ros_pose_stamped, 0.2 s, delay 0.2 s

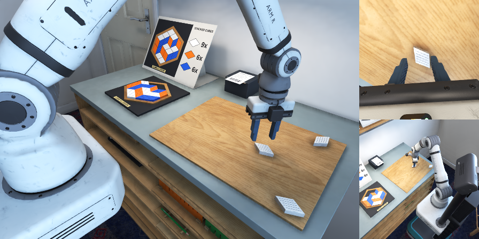R 565 -195 63, 0 0 -100, 81 -59 0, 45. Base. Camera 36 -431 466, 55 63 -54, 74 -67 -2
pose: {position: {x: 0.5646, y: -0.1955, z: 0.0632}, orientation: {x: -0.892, y: -0.452, z: -0.001, w: 0.000}}
gripper: {position: 0.0453}
base: {forward: 0.0000, left: 0.0000, turn_left: 0.000}

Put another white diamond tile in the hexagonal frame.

pose: {position: {x: 0.5651, y: -0.2072, z: 0.0334}, orientation: {x: -0.890, y: -0.456, z: 0.000, w: -0.002}}
